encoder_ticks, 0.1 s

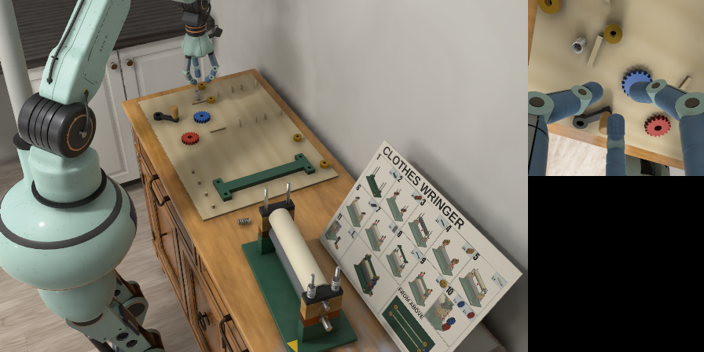R joints -38 40 88 -4 50 137, 440 348 124, -1 -1 -100, -11 -99 1, 29, tips 0 -22 146, 19 11 146, -20 11 146. Torso joints 322. Base. Camera -50 -1070 1061, 33 67 -67, 90 -44 1
1611,2502,3051,2007,2612,3608,29,0,-22,146,19,11,146,-20,11,146,322,0,0,2048

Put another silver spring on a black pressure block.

1580,2574,2951,2016,2638,3603,29,0,-22,146,19,11,146,-20,11,146,322,0,0,2048
